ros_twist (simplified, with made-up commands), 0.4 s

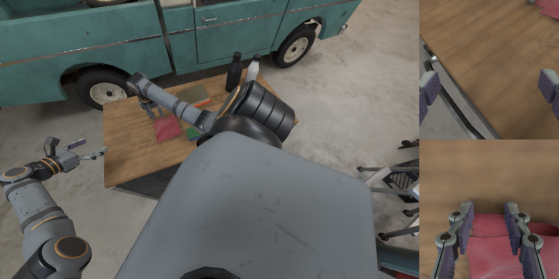R 538 -370 22, 5 -5 -100, -72 -69 0, 37. L 642 -97 85, 6 -84 -55, -100 -8 1, 106. Camera 83 -61 636, 19 -43 -88, -91 -42 0

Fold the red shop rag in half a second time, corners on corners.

right_twist: {linear: {x: 0.000, y: 0.000, z: -0.011}, angular: {x: 0.00, y: 0.00, z: 0.00}}
right_gripper: {position: 0.037}
left_twist: {linear: {x: -0.001, y: 0.001, z: 0.001}, angular: {x: 0.00, y: 0.00, z: 0.00}}
left_gripper: {position: 0.106}
